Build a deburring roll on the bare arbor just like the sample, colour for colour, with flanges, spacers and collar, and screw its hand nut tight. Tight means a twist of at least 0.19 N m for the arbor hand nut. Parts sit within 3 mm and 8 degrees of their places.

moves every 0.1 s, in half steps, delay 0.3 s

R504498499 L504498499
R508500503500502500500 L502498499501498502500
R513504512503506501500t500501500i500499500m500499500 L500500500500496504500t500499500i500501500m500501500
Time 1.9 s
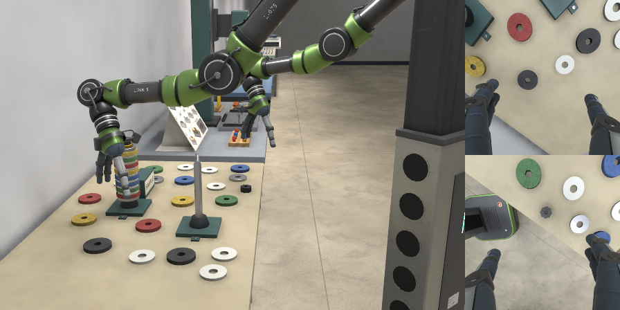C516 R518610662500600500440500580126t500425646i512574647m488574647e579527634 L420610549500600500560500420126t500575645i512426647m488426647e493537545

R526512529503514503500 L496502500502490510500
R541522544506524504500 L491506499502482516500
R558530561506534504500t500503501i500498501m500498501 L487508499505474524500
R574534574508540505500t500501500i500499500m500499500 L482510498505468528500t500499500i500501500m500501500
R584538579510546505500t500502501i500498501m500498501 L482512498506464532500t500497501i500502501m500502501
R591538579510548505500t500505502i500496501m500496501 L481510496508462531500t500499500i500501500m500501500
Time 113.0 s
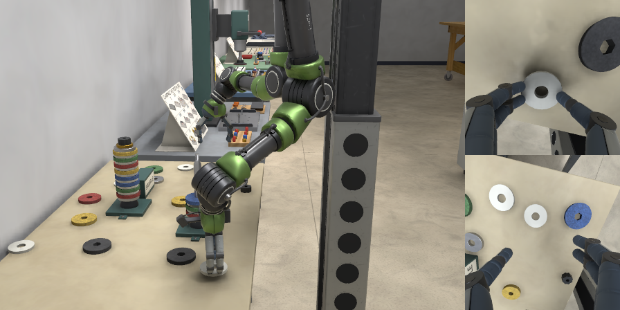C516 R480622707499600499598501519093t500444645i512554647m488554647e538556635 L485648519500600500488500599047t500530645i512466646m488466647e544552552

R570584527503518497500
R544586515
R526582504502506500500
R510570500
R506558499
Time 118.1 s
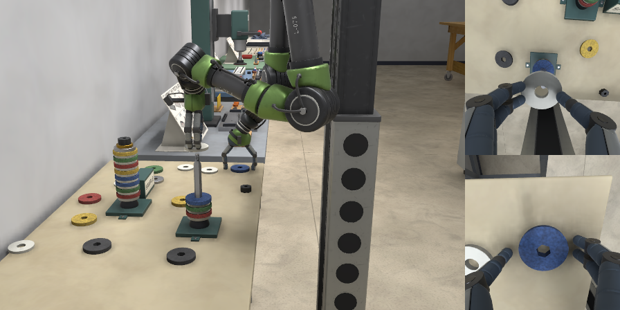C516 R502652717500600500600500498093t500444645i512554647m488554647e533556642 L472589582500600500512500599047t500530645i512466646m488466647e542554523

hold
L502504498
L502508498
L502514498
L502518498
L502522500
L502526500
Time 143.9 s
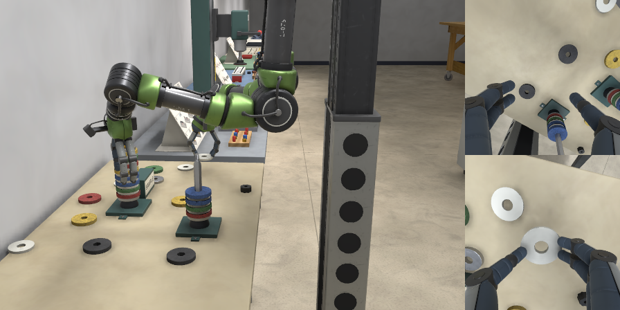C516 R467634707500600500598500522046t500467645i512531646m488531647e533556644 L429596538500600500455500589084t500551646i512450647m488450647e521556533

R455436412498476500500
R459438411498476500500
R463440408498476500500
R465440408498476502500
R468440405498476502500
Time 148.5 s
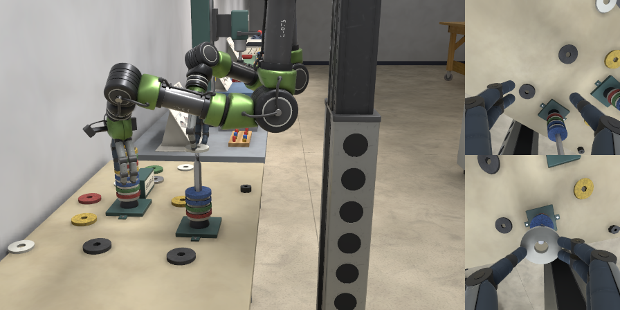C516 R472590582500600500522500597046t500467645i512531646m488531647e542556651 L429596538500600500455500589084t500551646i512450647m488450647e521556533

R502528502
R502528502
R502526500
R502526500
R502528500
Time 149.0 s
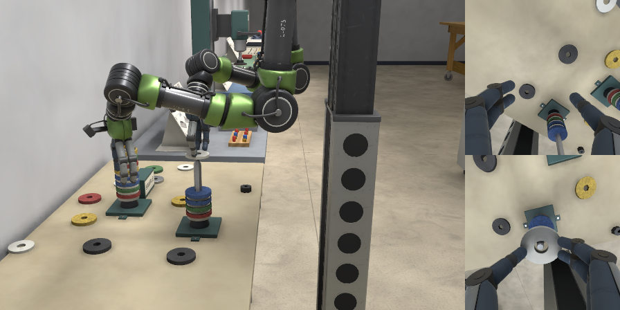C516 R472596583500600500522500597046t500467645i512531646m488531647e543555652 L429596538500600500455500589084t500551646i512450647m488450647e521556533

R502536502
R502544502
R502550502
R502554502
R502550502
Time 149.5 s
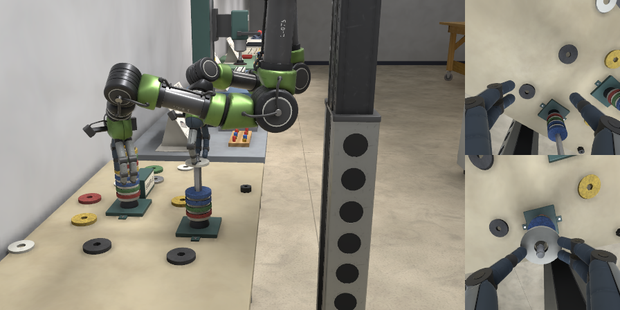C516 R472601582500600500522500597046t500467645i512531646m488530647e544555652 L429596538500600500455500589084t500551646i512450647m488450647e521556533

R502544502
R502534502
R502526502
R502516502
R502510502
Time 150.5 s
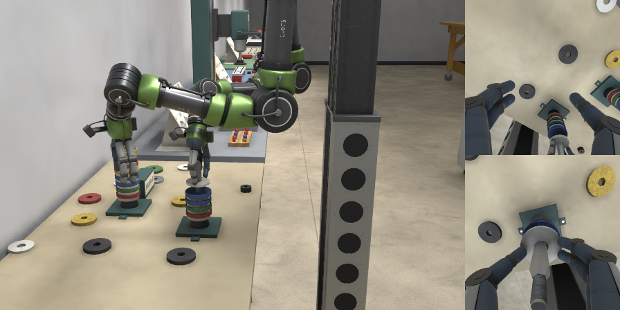C516 R472615582500600500522500597046t500467645i512531646m488530647e544555652 L429596538500600500455500589084t500551646i512450647m488450647e521556533

R502500502t500492501i500511501m500509500
Rt500483501i500518501m500519500
Rt500481500i500518500m500520500
Rm500513499
Rt500495499
Rt500499500
hold
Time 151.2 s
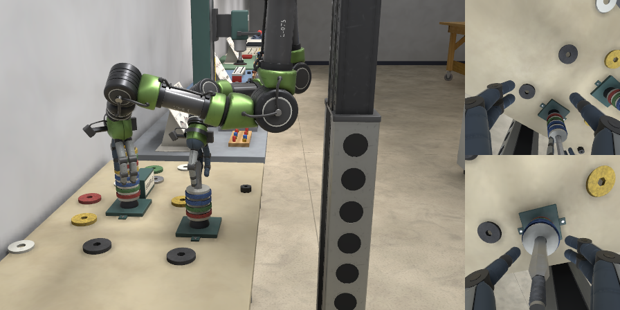C516 R472615583500600500522500597074t500454646i512545647m488545647e544555652 L429596538500600500455500589084t500551646i512450647m488450647e521556533

hold
R502490500
R502478500
R502458500
R502436502
R502410502
R500392502t500499500i500501500
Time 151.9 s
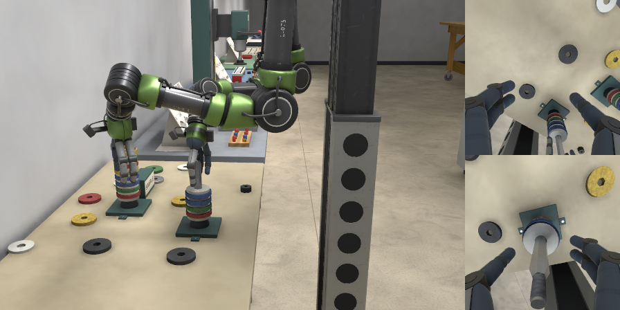C516 R472614583500600500522500597084t500449645i512550647m488550646e544555652 L429596538500600500455500589084t500551646i512450647m488450647e521556533

R494384510500502500500
R487392523500506500500t500498500i500503500m500502500
R468434550500514498500t500498500i500502500
R452478579502522498500t500496500i500504500m500504500
R443506601502526500500t500497500
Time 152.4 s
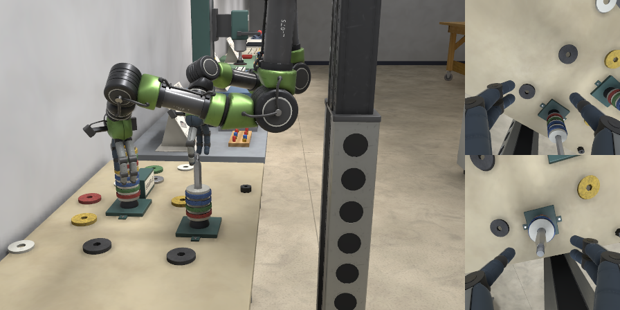C516 R472597583499600500523501597085t500448645i512550647m488550646e544555652 L429596538500600500455500589084t500551646i512450647m488450647e521556533

R444514615502530500500m500503500
R451528618502530502500t500499500
R461548616502528502500
R470574603502524502500
R479594589500520500500
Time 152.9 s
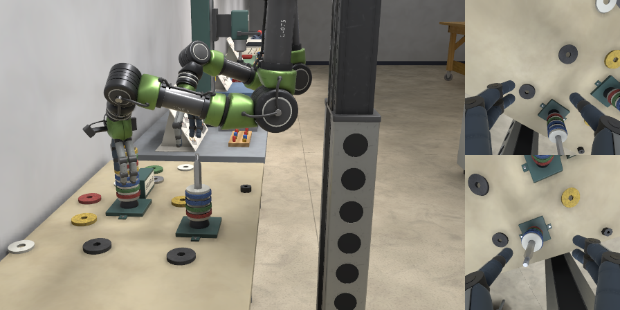C516 R462590598500600499536500593092t500445646i512554647m488554646e545555649 L429596538500600500455500589084t500551646i512450647m488450647e521556533

R485608577500518502500
R489616568500516502500
R491620561502516502500
R494624557502514502500
R497624552502512502500
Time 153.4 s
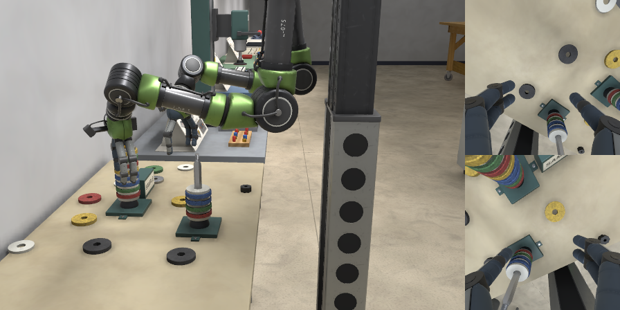C516 R456604618501600499551501586093t500444646i512554647m488555646e549555646 L429596538500600500455500589084t500551646i512450647m488450647e521556533

R500620543502510502500
R501610533500508502500
R502600520500506502500
R503590514
R503578505
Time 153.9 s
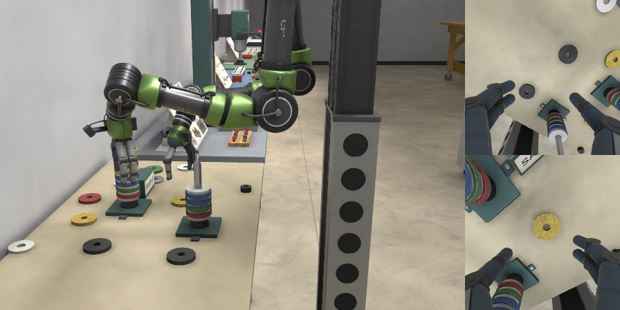C516 R454629629500600500559500581093t500444646i512554647m488555646e548555644 L429596538500600500455500589084t500551646i512450647m488450647e521556533

R503564503
R502550502
R502536502
R502522500500500500500
R502512500
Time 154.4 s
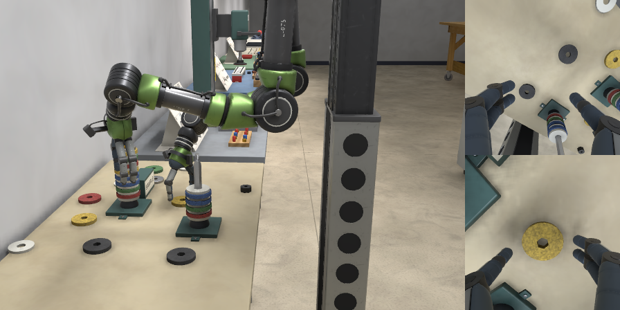C516 R454647632500600500561500579093t500444646i512554647m488555646e543556643 L429596538500600500455500589084t500551646i512450647m488450647e521556533

hold
hold
hold
Rt500504500i500496500m500495500
Rt500505500i500495500m500494500
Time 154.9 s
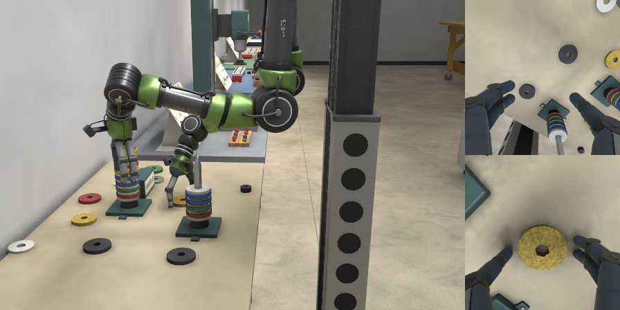C516 R454652632500600500561500579093t500444646i512554647m488555646e541556643 L429596538500600500455500589084t500551646i512450647m488450647e521556533

Rt500505500i500495500
Rt500505500i500495500m500494500
Rt500505500i500495500m500494500
Rt500505500i500495500m500494500
Rt500505500i500495500m500495500
Rt500505500i500495500m500495500
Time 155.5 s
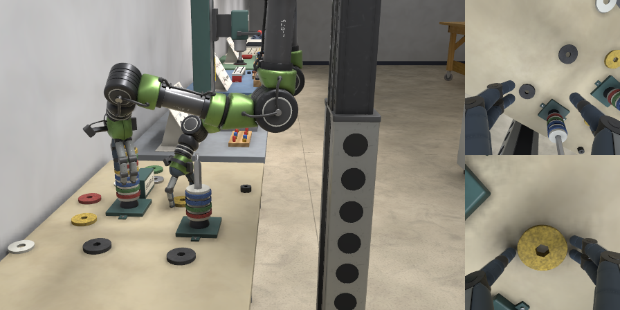C516 R454653632500600500561500579080t500451646i512548647m488547646e541556643 L429596538500600500455500589084t500551646i512450647m488450647e521556533

Rt500501500i500495500m500495500
Ri500499500m500499500
Rt500505500i500497500m500497500
Rt500510500i500495500m500495500
Rt500512499i500493500m500492500
hold
Ri500491500m500490500
Ri500491499m500490499
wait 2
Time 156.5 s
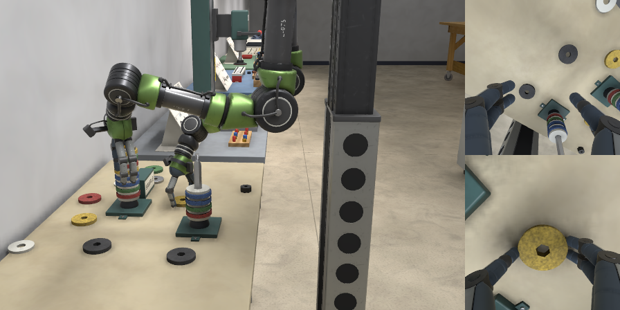C516 R454653632500600500561500579069t500457645i512543647m488543647e541556643 L429596538500600500455500589084t500551646i512450647m488450647e521556533

R502494500
R502488500
R502474500
R502460500
R502444498
R501430496
R502414489500498500500
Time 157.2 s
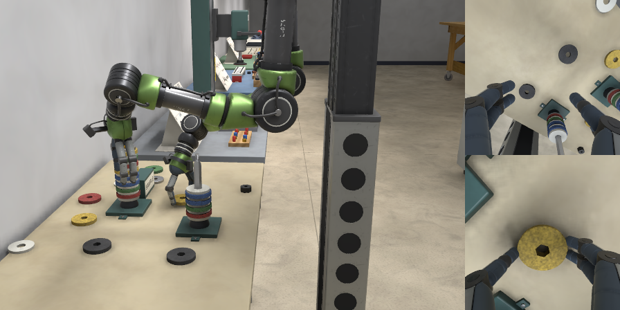C516 R454650632500600500561500579069t500456645i512542647m488542646e542556643 L429596538500600500455500589084t500551646i512450647m488450647e521556533

R502402483500496500500
R502390473500492500500
R506384464500490500500
R507380459500490500500
R508378455500490500500
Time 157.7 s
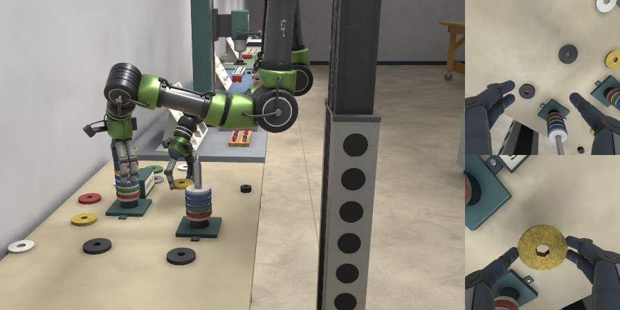C516 R454635630500600500560500580069t500456645i512542647m488542646e547555644 L429596538500600500455500589084t500551646i512450647m488450647e521556533

R509380451500488498500
R510382446500488498500
R515386439500486498500
R519394432500484500500
R526412416500480500500
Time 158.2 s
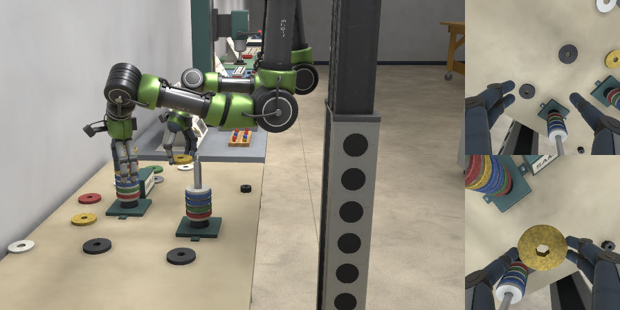C516 R455611621500600500554500584069t500456645i512542647m488542646e551555645 L429596538500600500455500589084t500551646i512450647m488450647e521556533

R533434402500476500500
R541458392498474498500
R549478390498472498500
R553492398498474498500
R551498410498476498500
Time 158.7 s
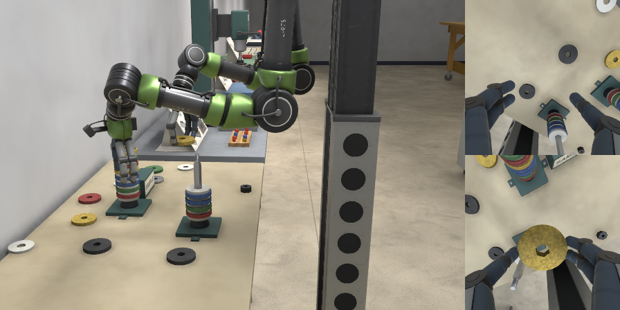C516 R459592605499600501542500591069t500456645i512542647m488542646e547555648 L429596538500600500455500589084t500551646i512450647m488450647e521556533

R545500428498482500500
R538500442498484500500
R530500458
R520500473500492498500
hold
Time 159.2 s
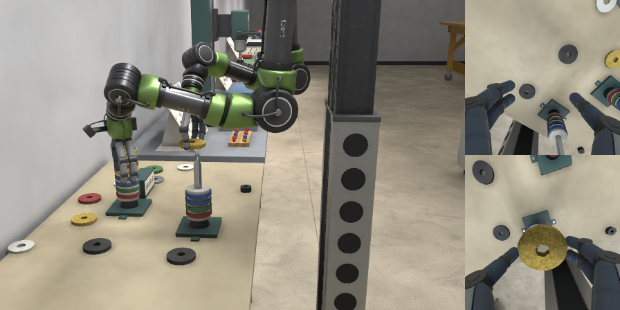C516 R469591587500600500527500596069t500456645i512542647m488542646e543555650 L429596538500600500455500589084t500551646i512450647m488450647e521556533

R507500494
hold
hold
hold
R502502502
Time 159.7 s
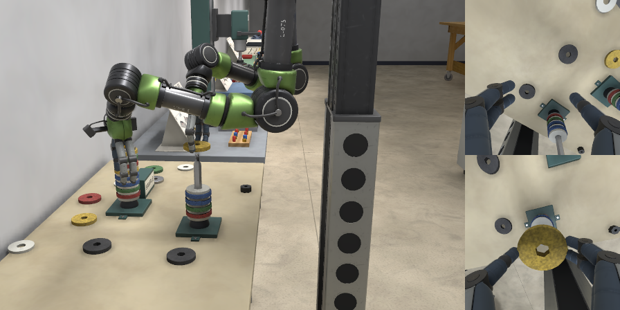C516 R472591582500600500522500597069t500456645i512542647m488542646e542556650 L429596538500600500455500589084t500551646i512450647m488450647e521556533

R502506502
R502514502
R502520502
R502524502
R502526502
R502526502
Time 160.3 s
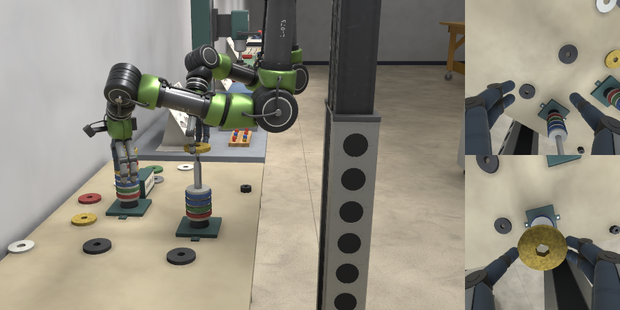C516 R472592582501600500522500597069t500456645i512542647m488542646e542556651 L429596538500600500455500589084t500551646i512450647m488450647e521556533

R502526500
R502526500
R502526500
R502526500
R502528502
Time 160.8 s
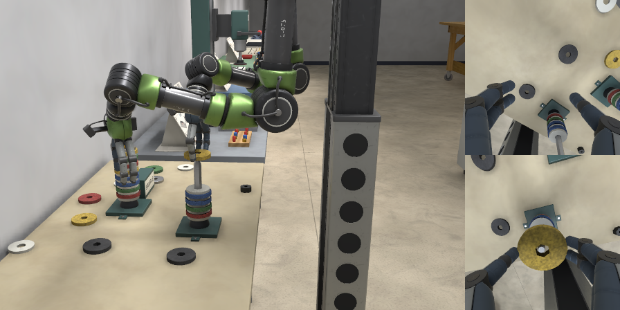C516 R472598582501600500523500597069t500456645i512542647m488542646e543555651 L429596538500600500455500589084t500551646i512450647m488450647e521556533

R502528502
R502528500
R504536501
R502544502
R502548502
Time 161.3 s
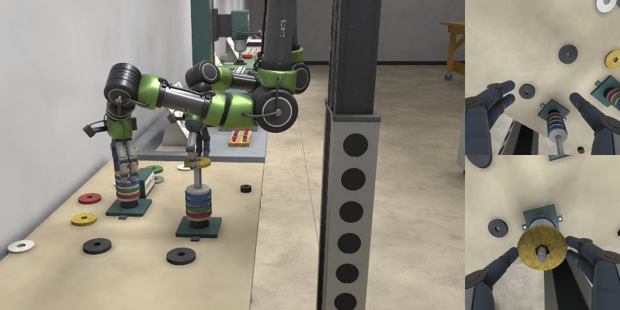C516 R472603582501600500522500597069t500456645i512542646m488542646e543555652 L429596538500600500455500589084t500551646i512450647m488450647e521556533

R502548502
R502538502
R502528502
R504518501
R504512501
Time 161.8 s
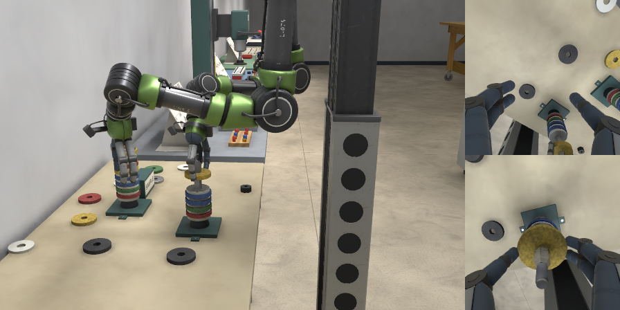C516 R472612582501600500522500597069t500456645i512542646m488542646e544555652 L429596538500600500455500589084t500551646i512450647m488450647e521556533

hold
hold
hold
hold
Rt500506500i500496500m500496500
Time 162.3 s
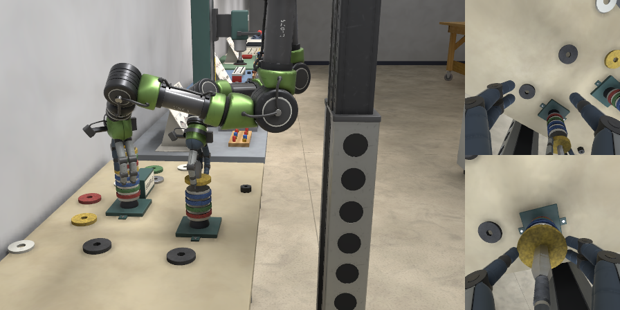C516 R472615582500600500522500597069t500456645i512542646m488542646e544555652 L429596538500600500455500589084t500551646i512450647m488450647e521556533

R502500502t500501500i500500501m500500501
Rt500499500i500502500m500502500
Rt500497500i500503500m500503500
Rt500496500i500504500m500504500
Rt500492500i500508500m500508500
Rt500492500i500509500m500509500
hold
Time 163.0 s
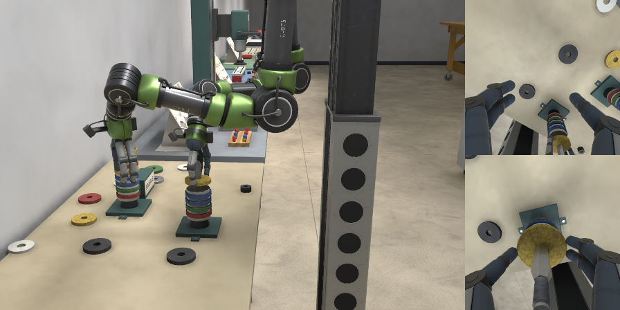C516 R472616582501600500522500597074t500453645i512544647m488544647e544555652 L429596538500600500455500589084t500551646i512450647m488450647e521556533

hold
Rm500502500
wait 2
R502490502
R502480502
R502458500
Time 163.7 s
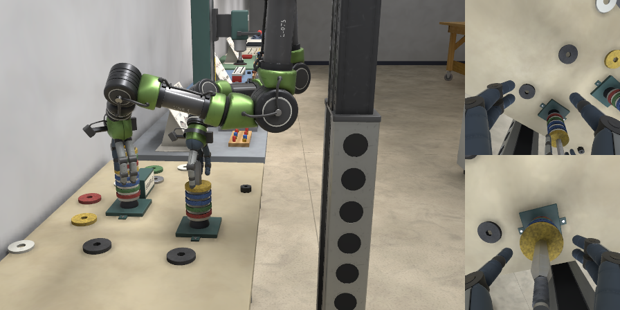C516 R472616582500600500522500597092t500445645i512554647m488554647e544555652 L429596538500600500455500589084t500551646i512450647m488450647e521556533

R502436500
R502410500
R503390503t500501500
R492380512500504500500
R479386525500510500500
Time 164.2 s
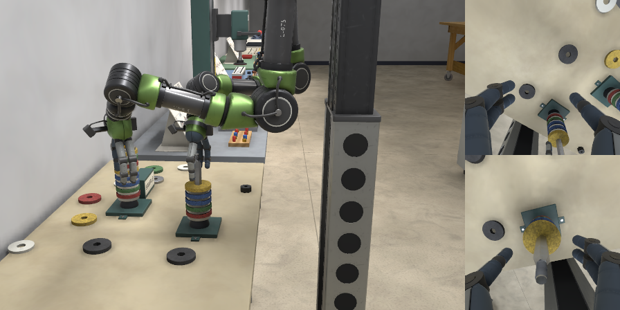C516 R472609582500600500522500597092t500445645i512554647m488554647e544555652 L429596538500600500455500589084t500551646i512450647m488450647e521556533

R454426549500518500500t500504500i500497500m500497500
R433472575500526500500t500502500i500498500m500498500
R421504594502532500500t500505500i500497500m500497500
R419514604502534500500t500501500
R422516610502534502500t500504500i500498500m500498500
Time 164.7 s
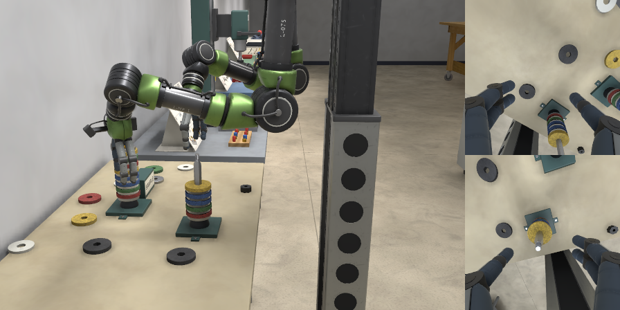C516 R467589587500600499528501596089t500447645i512553647m488553647e542556650 L429596538500600500455500589084t500551646i512450647m488450647e521556533

R426516615500534502500t500501500i500498500m500498500
R433518620500534502500t500504500i500498500m500498500
R438520623502534502500t500501500i500498500m500498500
R442522624502534502500
R449526626502534502500i500499500m500500499
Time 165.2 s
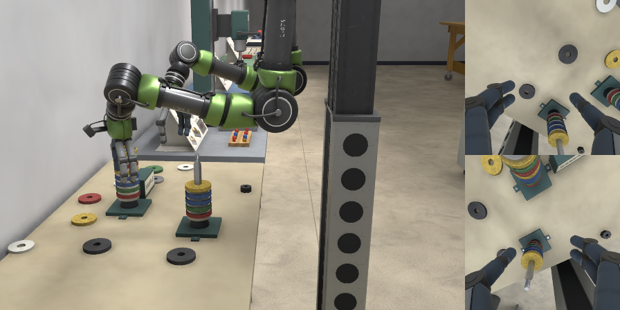C516 R451591608500600499550501587082t500451645i512550647m488550647e541556646 L429596538500600500455500589084t500551646i512450647m488450647e521556533

R455530627502534502500i500498500m500498500
R461536628502532500500
R468538628502532500500i500499500
R474542631502530502500
R480546630502530502500
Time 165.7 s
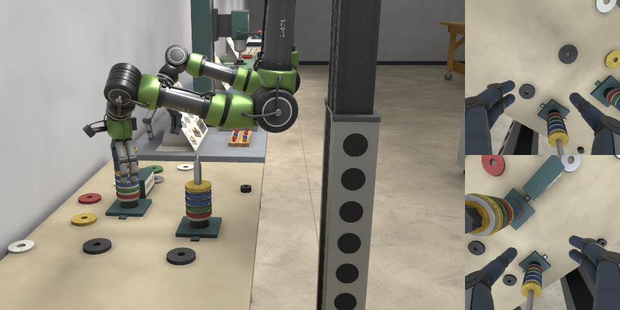C516 R440596633500600499569500573079t500452645i512548647m488548646e537556644 L429596538500600500455500589084t500551646i512450647m488450647e521556533

R486548630502530502500
R492550629502530502500
R499550630502530500500
R504552628502528500500
R512554626502528500500
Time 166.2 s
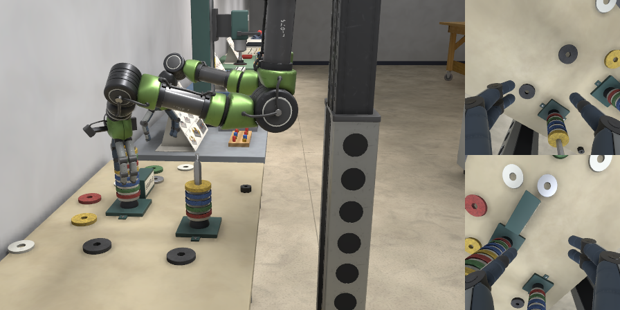C516 R435605659500600499582500557078t500452645i512547647m488547647e532556644 L429596538500600500455500589084t500551646i512450647m488450647e521556533

R518554625502526502500
R522554626502526502500
R526554625502526500500
R530556622502526500500
R536558621502526500500
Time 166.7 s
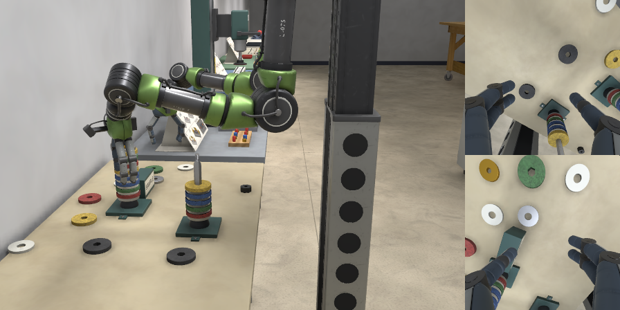C516 R436616685500600499592500540078t500452645i512547647m488547647e527556647 L429596538500600500455500589084t500551646i512450647m488450647e521556533

R539558618502526500500
R539560610502524500500
R539564598502522500500
R534572576502516500500
R525576554502512500500
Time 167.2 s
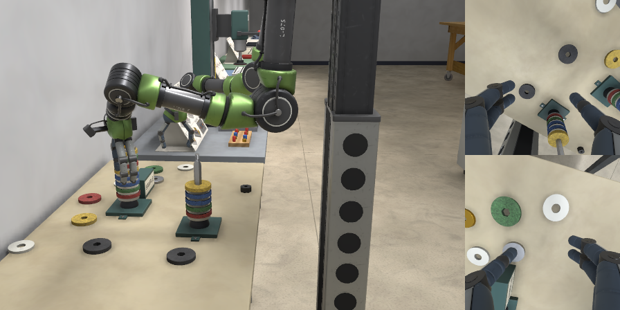C516 R442627709500600499597500522078t500452645i512547647m488547647e521555655 L429596538500600500455500589084t500551646i512450647m488450647e521556533

R515576529
R509570514
R505560505502502502500
R504548501
R502534500
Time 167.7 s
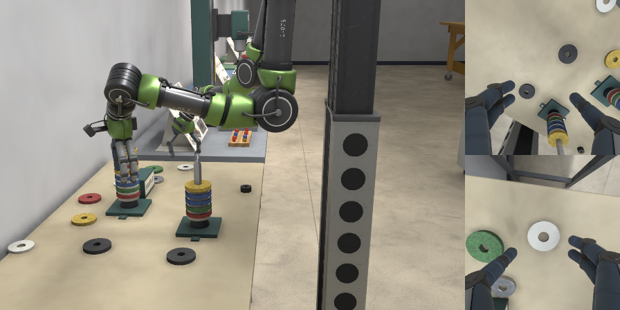C516 R447642723500600499599500513078t500452645i512547647m488547647e516552664 L429596538500600500455500589084t500551646i512450647m488450647e521556533

R502522500
hold
R502504498
hold
hold
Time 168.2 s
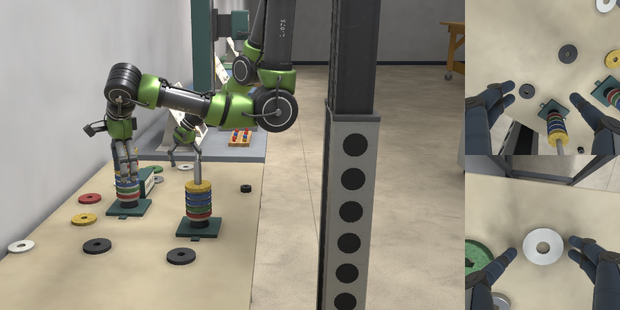C516 R447651723500600500599500512078t500452645i512547647m488547647e513551668 L429596538500600500455500589084t500551646i512450647m488450647e521556533

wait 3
R502498498
hold
hold
Rt500505500i500495500m500495500
hold
Rt500505500i500495500m500495500
Rt500505500i500495500m500495500
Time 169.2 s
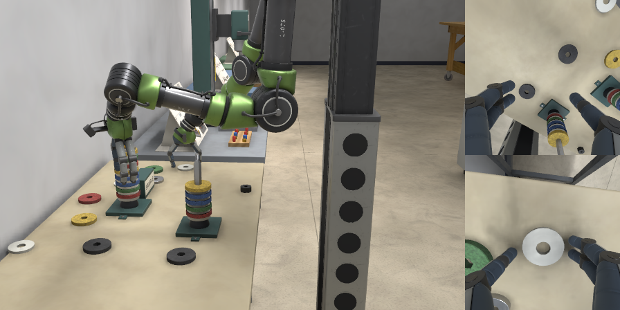C516 R447651723500600500599500512078t500452645i512547647m488547647e512551669 L429596538500600500455500589084t500551646i512450647m488450647e521556533

Rt500505500i500495500m500495500
Rt500505500i500495500m500495500
Rt500505500i500495500m500495500
Rt500505500i500495500m500495500
Rt500505500i500495500m500495500
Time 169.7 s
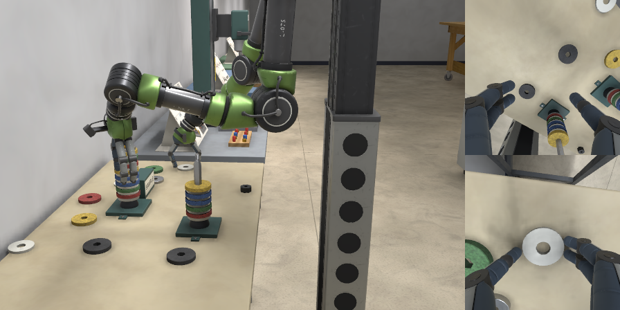C516 R447652723500600500599500512063t500460645i512540647m488539647e512551669 L429596538500600500455500589084t500551646i512450647m488450647e521556533

Rt500499500i500495500m500500499
Rt500502500i500498500m500498500
Rt500507499i500495499m500494499
Rt500509499i500495499
Rt500509498i500494499m500493499
Rt500508498i500493499m500493499
